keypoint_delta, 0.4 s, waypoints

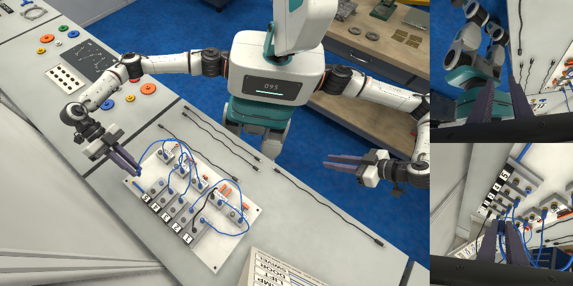R -275 708 288, 58 69 -42, 35 26 90, 14. L 432 736 338, -53 71 47, -67 0 -74, 27. Base. Camera 1767, 0 87 49, 100 0 0

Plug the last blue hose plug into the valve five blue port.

R518584500521507537512493512 L500500500 B500500500
